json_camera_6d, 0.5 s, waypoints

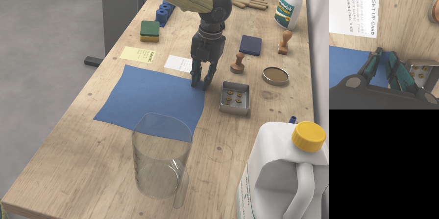R 110 -88 1038, -7 74 67, 91 33 -27, 22. Camera 646, 7 -74 -67
{"arm": {"position": [0.110, -0.088, 1.038], "rotation": [0.420, -0.585, 0.694, 0.905, 0.326, -0.272], "gripper": 0.022}}

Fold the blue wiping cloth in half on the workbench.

{"arm": {"position": [0.107, -0.085, 1.042], "rotation": [0.420, -0.582, 0.696, 0.905, 0.330, -0.270], "gripper": 0.012}}
